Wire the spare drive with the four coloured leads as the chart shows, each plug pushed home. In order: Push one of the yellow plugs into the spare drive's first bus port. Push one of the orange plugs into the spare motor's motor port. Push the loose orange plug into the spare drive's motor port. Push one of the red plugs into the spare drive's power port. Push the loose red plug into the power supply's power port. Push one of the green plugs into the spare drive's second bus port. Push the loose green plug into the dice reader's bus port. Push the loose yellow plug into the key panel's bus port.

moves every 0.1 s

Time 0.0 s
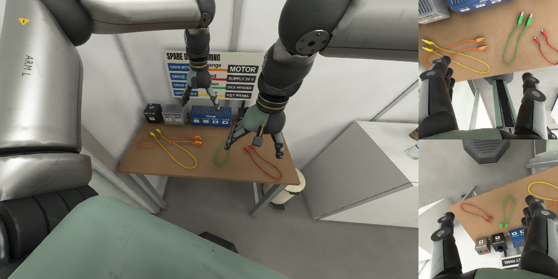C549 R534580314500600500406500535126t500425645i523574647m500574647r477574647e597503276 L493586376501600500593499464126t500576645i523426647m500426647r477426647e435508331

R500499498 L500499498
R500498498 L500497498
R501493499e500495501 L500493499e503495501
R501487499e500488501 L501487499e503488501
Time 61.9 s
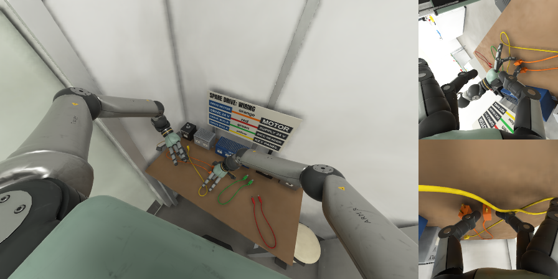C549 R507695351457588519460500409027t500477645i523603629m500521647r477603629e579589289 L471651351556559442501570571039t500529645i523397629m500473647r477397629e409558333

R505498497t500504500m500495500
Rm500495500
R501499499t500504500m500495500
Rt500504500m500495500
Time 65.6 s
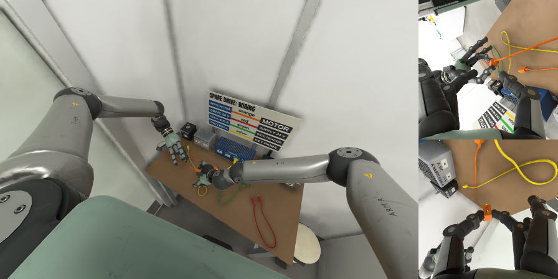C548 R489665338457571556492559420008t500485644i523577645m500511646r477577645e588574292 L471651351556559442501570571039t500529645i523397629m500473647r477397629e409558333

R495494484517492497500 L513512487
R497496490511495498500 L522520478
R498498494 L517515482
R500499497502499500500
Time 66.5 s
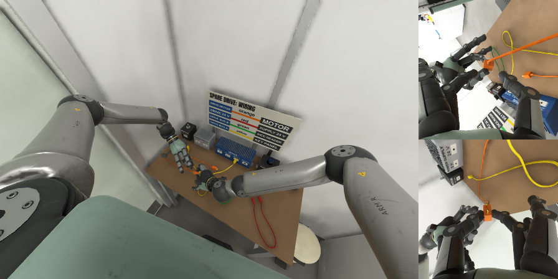C549 R488663335455563563499570429008t500485644i523577645m500511646r477577645e587573293 L478658345556559442501570571039t500529645i523397629m500473647r477397629e408562332

L513513485502506498500
L513513485501505499500
L509509488t500498500m500502500
L506506492t500495500m500505500
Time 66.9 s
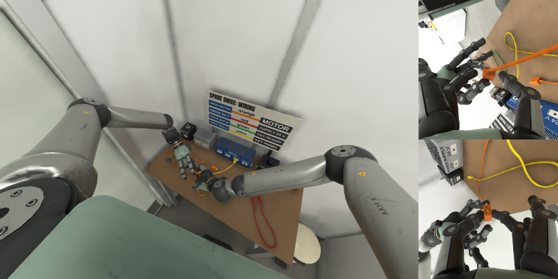C549 R488663335455563563499570429008t500485644i523577645m500511646r477577645e587573293 L482663339553559439506569572037t500528645i523397629m500473647r477397629e411566333

L503503495m500505500
Lt500495500m500505500
Lt500495500m500505500
Lt500495500m500505500
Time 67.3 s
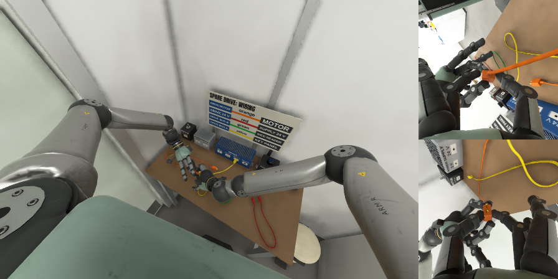C549 R488663335455563563499570429008t500485644i523577645m500511646r477577645e587573293 L483664338553559439506569572026t500522645i523397629m500479647r477397629e412567333

Lt500495500m500505500
Lt500495500m500505500
Lt500499500m500501500
Lt500489496i500502501m500516494r500503503
Lt500479490i500504504m500531484r500506505
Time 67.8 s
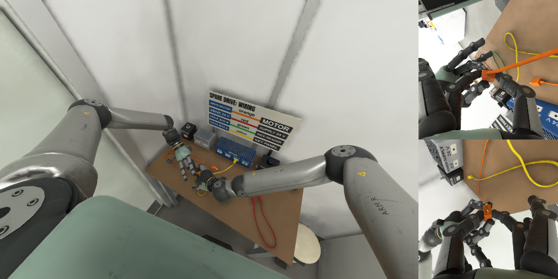C549 R488663335455563563499570429008t500485644i523577645m500511646r477577645e587573293 L483664338553559439506569572020t500520645i523398630m500482647r477397629e412567333

Rt500520491m500469482 Lt500472485i500507506m500540475r500506505
R501498499t500507497m500489495 L500498499t500473486i500507506m500539476r500506505
R501497499t500499500m500500501 L500496499t500473486i500507505m500539476r500506505
Rm500501500 Li500506505r500506505
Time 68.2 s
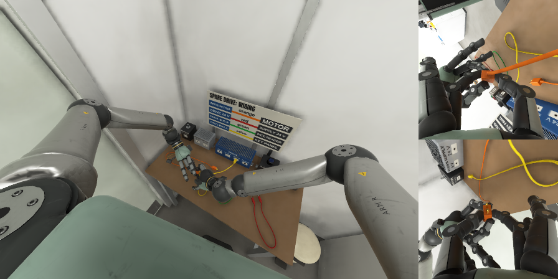C549 R488662335455563563499570429010t500484644i523577645m500512647r477577645e587573293 L483664338553559439506569572017t500518644i523406637m500483646r477404635e411566333

R501498498t500499500 Li500505503r500507505
R502497496m500500499 L499498499i500506504
R504495494t500498500m500502499 L498497500
R508490489t500493500i500508496m500509499r500508496 L496494503t500474487i500505503m500540476r500502501
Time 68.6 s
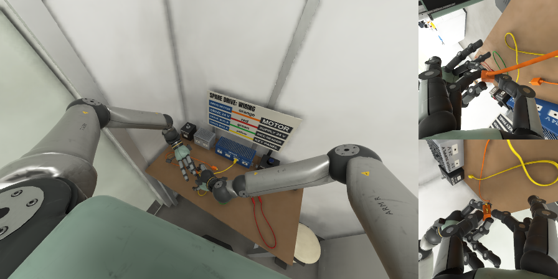C549 R489661333455563563499570429015t500481644i523578645m500514646r477578645e588572293 L482663339553559439506569572017t500518644i523413641m500483646r477411640e411566333

R512484483t500490500i500514492m500509500r500514492 L493491509501499500500i500503501r500503501
R519480477i500517490r500517490e526494490 L484495522503496501500
R524479473t500496500i500513491r500513491e534498484 L474502535506491503500i500502501r500504502
R526481475t500501500i500512492r500512492e535498482 L471509540511484506500i500504502r500506503
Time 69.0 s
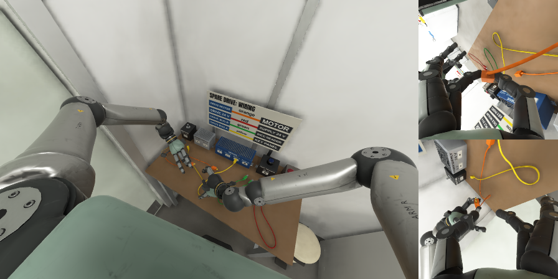C549 R496654325455564563499570429031t500474644i523593637m500522646r477593636e599569289 L475662349556562446500566575017t500518644i523416642m500483646r477415641e409564332

R524485480i500509493r500509493e533503479 L471513539514479508500e470498483
R518490486e527506480 L471515538516476509500
R512495490e516506486 L474514539518474510500i500503501r500504502
R507498494e510503492 L475516541518473510500
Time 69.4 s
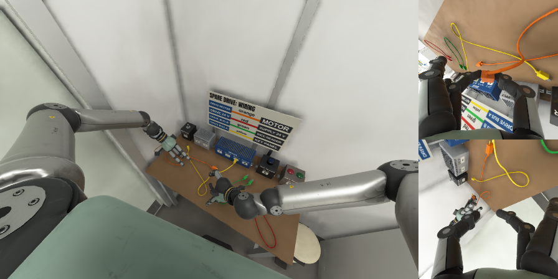C548 R505649318455564563499570429029t500476644i523602630m500522646r477602630e610571281 L461670370558580489459541581017t500518644i523421645m500483646r477421645e395563323

Ri500501499r500501499 L479517540518474509500
L481518541518474510500
L482518541518473510500
L484519542517476508500
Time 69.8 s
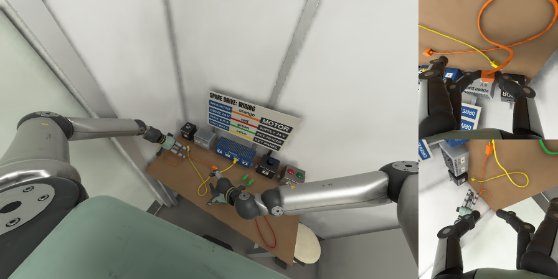C548 R505649318455563563499570429029t500476644i523602629m500522646r477602629e611571280 L452679390543585530426514566017t500518644i523422645m500483646r477422645e390567318

L487521543515479507500
L493523544511485506500
L500522542507490504500
L505515531504494502500
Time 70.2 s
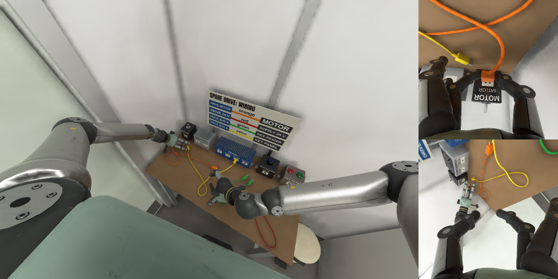C549 R505649318455563563499570429029t500476644i523603629m500522646r477603629e611571280 L449688409529583548414500551017t500518644i523422645m500483646r477422645e400576323

L508507518
L507501508
L504499502e510501506
L502498500
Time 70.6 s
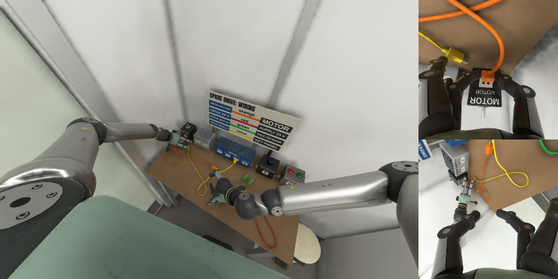C548 R505649318455563563499570429029t500476644i523603629m500522646r477603629e611571280 L451690413528582549414500550017t500518644i523422645m500483646r477422645e405579326

L502498500
hold
hold
R501499499
hold
